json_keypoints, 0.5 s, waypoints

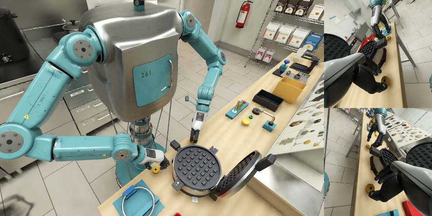R 323 -158 846, 4 6 -100, 55 83 7, 34, tips 15 22 124, 21 71 126, 4 70 124. L 327 89 847, 4 -6 -100, -54 84 -7, 33, tips 15 -22 124, 21 -69 125, 4 -71 125. Base. Camera 578 -393 1495, -53 52 -67, 68 73 4
{"right": {"points": [318.1, -165.4, 965.7, 307.9, -180.8, 844.1, 337.3, -136.1, 847.8], "thumb": [15.0, 21.9, 124.4], "index": [21.2, 71.2, 125.6], "middle": [4.2, 69.9, 124.3]}, "left": {"points": [322.6, 95.5, 966.3, 313.1, 110.9, 844.7, 341.4, 66.3, 848.4], "thumb": [15.1, -22.1, 124.5], "index": [20.6, -69.0, 125.3], "middle": [4.0, -71.2, 125.5]}, "base": [0.0, 0.0, 0.000]}

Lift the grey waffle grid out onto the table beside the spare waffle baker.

{"right": {"points": [317.5, -164.3, 1021.4, 302.4, -182.2, 899.5, 343.6, -133.9, 903.9], "thumb": [15.1, 17.0, 124.4], "index": [21.1, 76.1, 125.5], "middle": [4.2, 75.5, 125.3]}, "left": {"points": [324.0, 93.5, 1021.1, 309.5, 112.1, 899.2, 349.7, 62.7, 903.6], "thumb": [15.1, -17.5, 124.4], "index": [20.6, -76.3, 125.3], "middle": [4.0, -76.6, 125.4]}}
